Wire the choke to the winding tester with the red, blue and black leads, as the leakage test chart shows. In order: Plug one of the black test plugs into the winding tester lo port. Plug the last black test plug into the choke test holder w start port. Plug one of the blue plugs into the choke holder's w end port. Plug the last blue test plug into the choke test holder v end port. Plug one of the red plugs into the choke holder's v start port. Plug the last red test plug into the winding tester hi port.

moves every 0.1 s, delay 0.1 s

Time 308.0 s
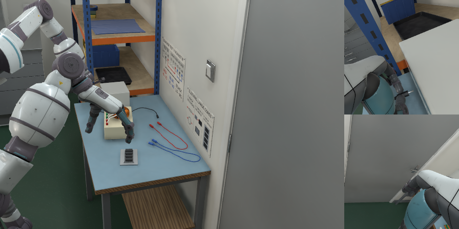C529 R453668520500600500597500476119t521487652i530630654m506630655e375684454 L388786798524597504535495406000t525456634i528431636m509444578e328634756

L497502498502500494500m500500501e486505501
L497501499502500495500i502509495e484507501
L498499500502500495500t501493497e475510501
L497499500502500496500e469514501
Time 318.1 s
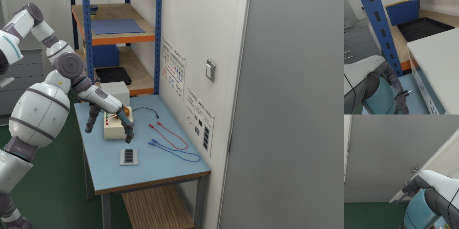C529 R453668520500600500597500476119t521487652i530630654m506630655e375684454 L386785798528596508536497407000t526456634i527431636m509444578e316640757

L505500503497501509500
L505499504498501506500
L505500503
L505500502
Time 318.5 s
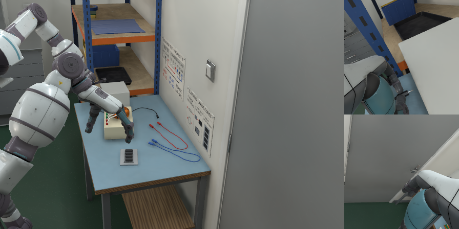C529 R453668520500600500597500476119t521487652i530630654m506630655e375684454 L388785799516599503535497406000t526456634i527431636m509444578e321640757

L504500502
L503500501
L503500501
L502500501
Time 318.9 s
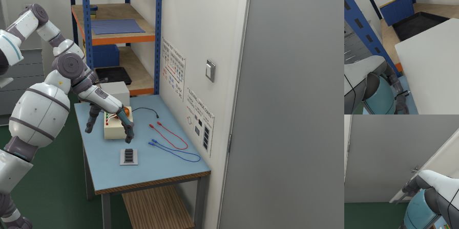C529 R453668520500600500597500476119t521487652i530630654m506630655e375684454 L390785800516599503535497406000t526456634i527431636m509444578e322641757

L502499501
L502499501
L503499501t500492497i502510494m500500501
L504500501t501491497i502511493
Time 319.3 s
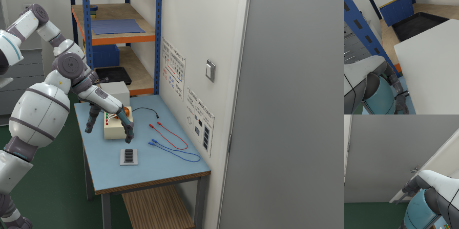C529 R453668520500600500597500476119t521487652i530630654m506630655e375684454 L390785800516599503535497406000t525456634i527431636m509444578e322641757

L500500500t502489495i503513491
Lt502488495i503514491
hold
hold
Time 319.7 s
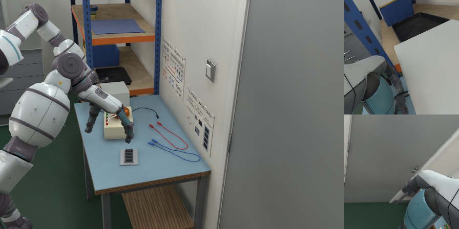C529 R453667520500600500597500476119t521487652i530630654m506630655e375684454 L390785800516599503535497406000t525456634i529431636m509444579e322641757

hold
hold
L501501500t502487494i502515490
L501501500500501500500t503485493i503516489
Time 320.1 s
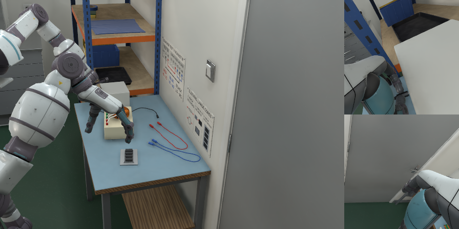C529 R453668520500600500597500476119t521487652i530630654m506630655e375684454 L390785800516599503535497406000t524456634i528431636m509444579e322641757

L501500500501502498500i503516489
L501500500501504496500t502489496i503512492m500500499
L500500500502505495500t502491496i502510493
L500500500502505494500t502493497i502509494
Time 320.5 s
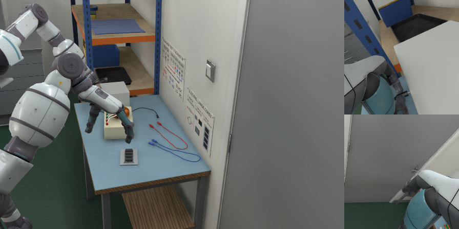C529 R453668520500600500597500476119t521487652i530630654m506630655e375684454 L391785800519598504532497405000t525456634i527431636m509444579e321640757

L501500500502504493500t502492497i502510493
L501501500502502494500t502493497i502509494
L502501500501498496500t502492497i502510493
L502500500500496500500t502490496i502512492m500500501
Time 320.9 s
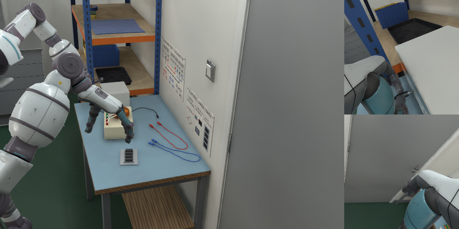C529 R453668520500600500597500476119t521487652i530630654m506630655e375684454 L391785800527596505527497404000t525456634i528431636m509444578e318640757

L501500500499495504500t502489495i502513491
L502500500498494507500t502487494i502515490
L501500500497494508500t503486494i504516490
L502500500496495508500t503485493i503517489
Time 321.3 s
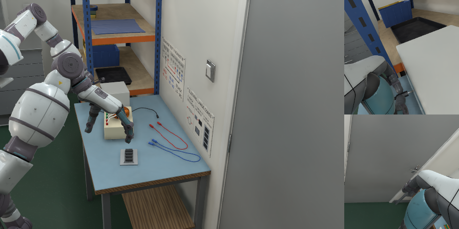C529 R453667520500600500597500476119t521487652i530630654m506630655e375684454 L391785800523597506533498406000t525456634i528431636m509444579e320640757

L501500500496495509500
L500500500497495509500t502486494i503515490
L501500500497496509500t502490495i502512492m500500499
L502500500497499507500i501512492
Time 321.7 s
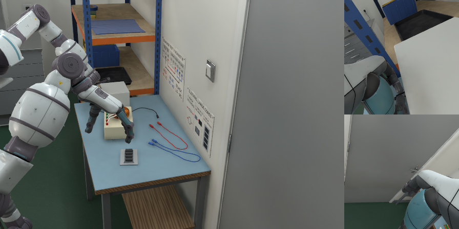C529 R453668520500600500597500476119t521487652i530630654m506630655e375684454 L390785800512599503540498408000t525456634i528431636m509444579e324642757

L502500500498502505500t502491497i501511493
L500500501500504500500t501492497i502509494
L499500500501505496500t501493497
L499500500502504493500
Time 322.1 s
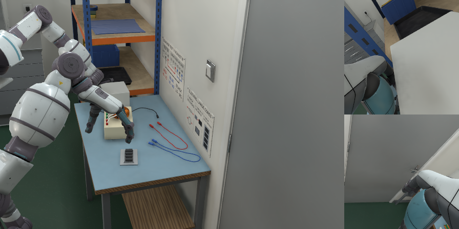C529 R453668520500600500597500476119t521487652i530630654m506630655e375684454 L391785800505600500539498408000t525456634i528431636m509444578e326642757

L499500500503502492500
L499500500502501494500
L500500500
hold
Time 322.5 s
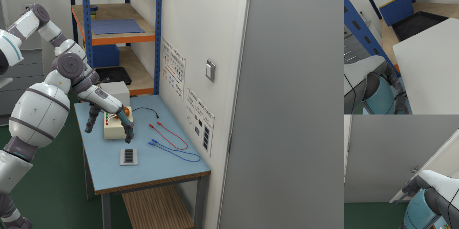C529 R453668520500600500597500476119t521487652i530630654m506630655e375684454 L391785800515599503535497407000t525457634i527431636m509444578e323641757

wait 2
L501500500
hold
L502500501m500500501
L503500501t501491496i502511493
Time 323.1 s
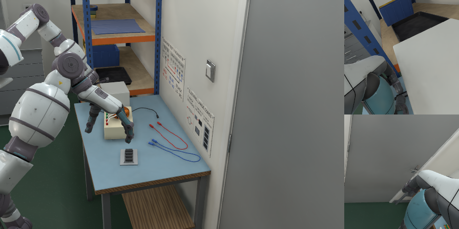C529 R453668520500600500597500476119t521487652i530630654m506630655e375684454 L391785800515599503535497406000t525457634i527431636m509444578e323641757

L504500501t502489495i503512492
L505501501t502487494i503513491
L500501500t503485493i503515490
Lt503486494
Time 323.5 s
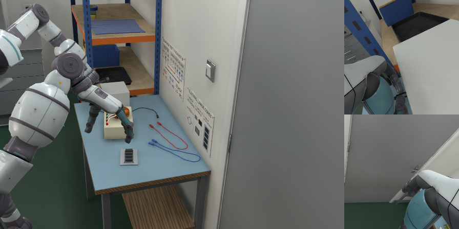C529 R453667520500600500597500476119t521487652i530630654m506630655e375684454 L391785800515599503536497407000t524456634i529431636m509444579e323641757

hold
hold
hold
hold
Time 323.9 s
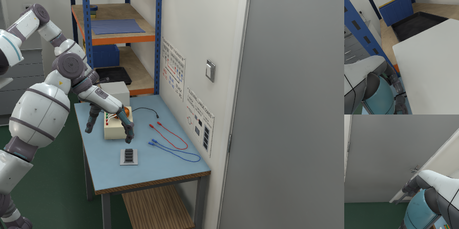C529 R453668520500600500597500476119t521487652i530630654m506630655e375684454 L391785800515599503535497406000t524456634i528431636m509444579e323641757

Lt503490496i502512493m500500499
Lt503493497i501509494
hold
L500500500
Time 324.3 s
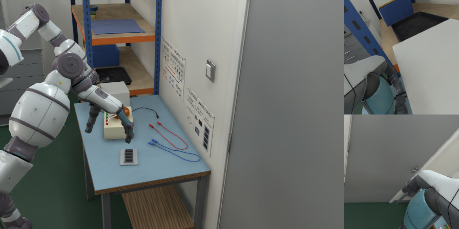C529 R453668520500600500597500476119t521487652i530630654m506630655e375684454 L391785800515599503535497406000t524456634i528431636m509444578e323641757

L497500498i502508495
L493500497501500499500
L490503496504500493500
L489505495506499488500
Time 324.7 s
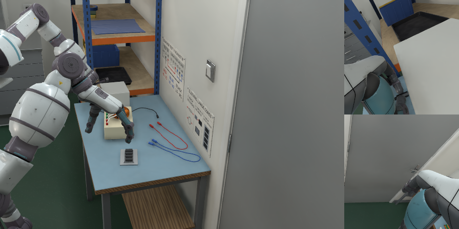C529 R453668520500600500597500476119t521487652i530630654m506630655e375684454 L390785800516599503535497406000t525457635i528431635m509444578e323640757

L490505495506499487500t501491496i501509494m500500501
L492504495505500488500t501492497i501508495e484504500
L494504496504500489500e476511500
L496504497503500492500e478511500
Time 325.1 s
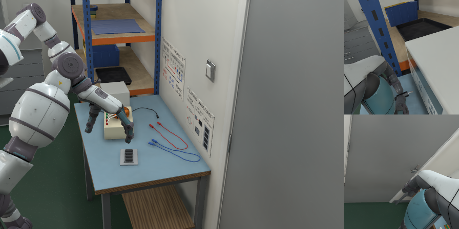C529 R453668520500600500597500476119t521487652i530630654m506630655e375684454 L387786798531594510535499406000t525457635i527431635m509444579e318640757

hold
hold
L500500500
hold
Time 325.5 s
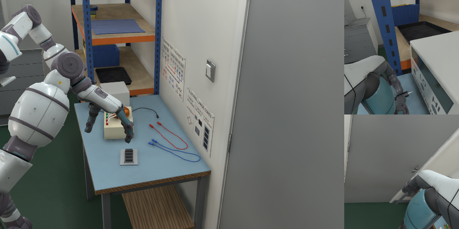C529 R453667520500600500597500476119t521486652i530630654m506630655e374684454 L386787798538592512535498406000t525457635i527431635m509444579e313643757

hold
hold
L501498501499500502500
L503496501498499505500
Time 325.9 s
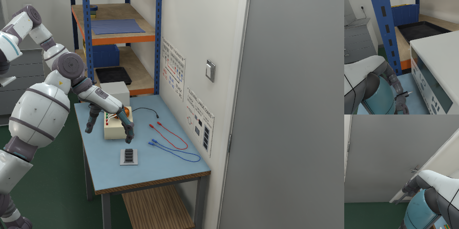C529 R453668520500600500597500476119t521487652i530630654m506630655e374684454 L386787798538592513535498406000t525457635i527431635m509444579e313643757

L504494501497499507500
L505494501497500507500
L505494502498500507500
L504495501498500507500
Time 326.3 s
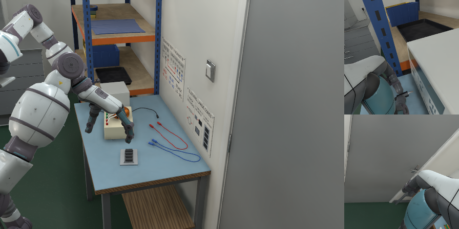C529 R453668520500600500597500476119t521487652i530630654m506630655e374684454 L387785798530595510536498407000t525457635i527431635m509444579e314642757

L504495501497499507500
L505494502497499506500
L505495501498500505500
L505497501499500504500
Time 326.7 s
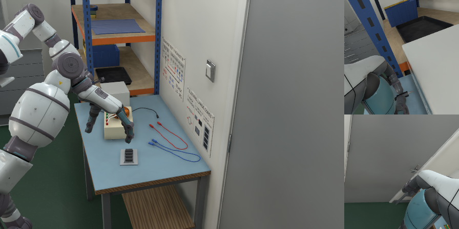C529 R453668520500600500597500476119t521486652i530630654m506630655e374684454 L388783798522597507537498407000t525457635i527431635m509444579e317641757

L505498502
L505499502500500501500
L503500502
L503500501
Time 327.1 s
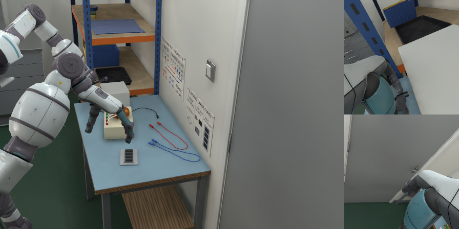C529 R453668520500600500597500476119t521487652i530630654m506630655e374684454 L390782799518598506537499407000t525457635i527431635m509444579e318641757

L503500501
L503500501
L503500501
Lt500491496
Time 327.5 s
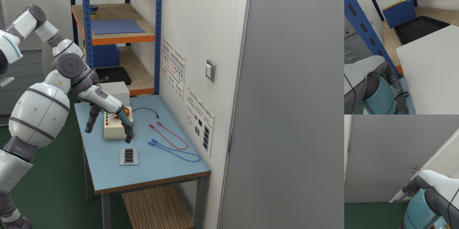C529 R453668520500600500597500476119t521487652i530630654m506630655e374684454 L391782799518598506537499407000t525457635i527431635m509444579e319642757

L503500501
L503500501
L504500502
L505500502t501490495i502510494
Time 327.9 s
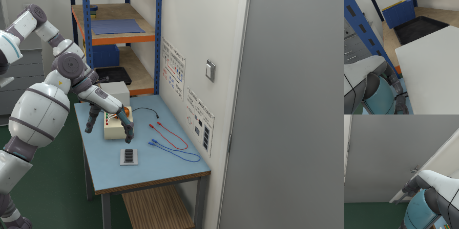C529 R453668520500600500597500476119t521487652i530630654m506630655e374684454 L392782799518598506537499407000t525457635i527431636m509444579e320642757

L500500500t502488494i502512493
Lt503487494
hold
hold
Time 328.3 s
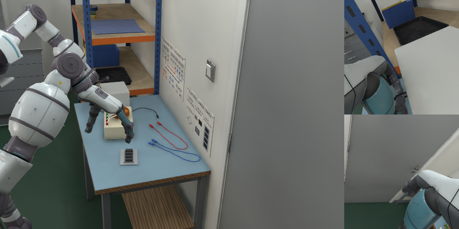C529 R453667520500600500597500476119t521487652i530630654m506630655e374684454 L392782799518598506537499407000t523457634i527431636m509444579e320642757

hold
hold
Lt503488494m500500499
L500500500500501499500t503492496i502508495
L501500501501502497500
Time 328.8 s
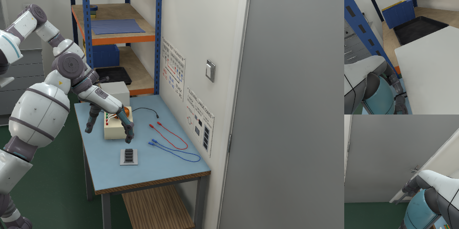C529 R453668520500600500597500476119t521487652i530630654m506630655e374684454 L392782799518598506537499407000t523457634i527431636m509444579e320642757

L501500501501504496500t503491496i502509495
L501501500502505495500t502491496
L501501500502505493500t502489496i501510494
L501501500502504493500t502488495i502512493m500500501
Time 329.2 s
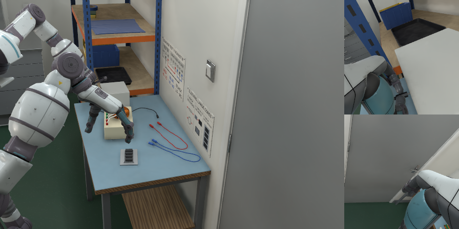C529 R453667520500600500597500476119t521487652i530630654m506630655e374684454 L392782800523597507532499405000t524457634i528431636m509444578e318641757

L501500500502501494500t503486494i503513492
L501500499501498496500t503485493i503515491
L502500499500496500500t503484492i503516490
L503500499498495504500i501517489
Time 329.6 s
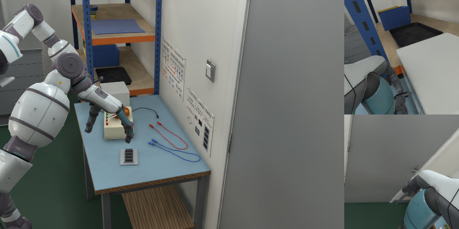C529 R453667520500600500597500476119t521487652i530630654m506630655e374684454 L392782800531595509530499405000t524456634i529430636m509444579e315641757

L503500499497494507500
L502499500497495508500t504484491
L501500500497495509500
L501500500496495509500
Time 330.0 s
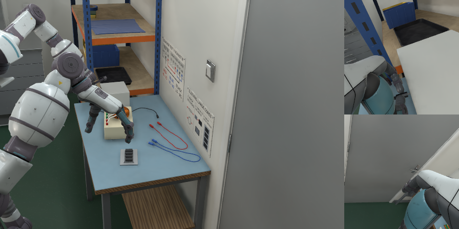C529 R453668520500600500597500476119t521487652i530630654m506630655e374684454 L392782799523597508537499407000t524456635i530430636m509444579e319641757

L501501500496495509500
L501500501497496508500
L501501501497499507500
L500500501498502505500
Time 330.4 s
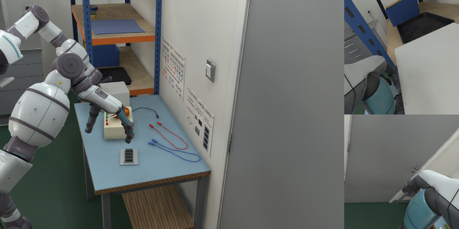C529 R453668520500600500597500476119t521487652i530630654m506630655e374684454 L392782799511599505543500410000t524456635i530431636m509444579e323643757

L499500500500504500500
L498501500502505496500
L499501500502504493500t504486493i500514491m500500499
L499500500502502492500
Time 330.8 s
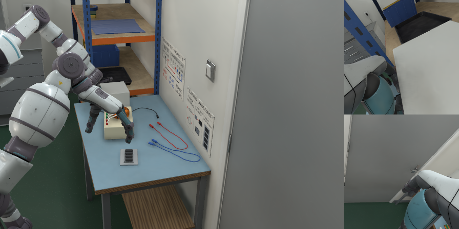C529 R453668520500600500597500476119t521487652i530630654m506630655e374684454 L392782799510599504539500408000t524456635i530431636m509444579e323642757

L500500500502500494500i501513492
L500500500t504487493i502511493
hold
Lt503485493i503512493
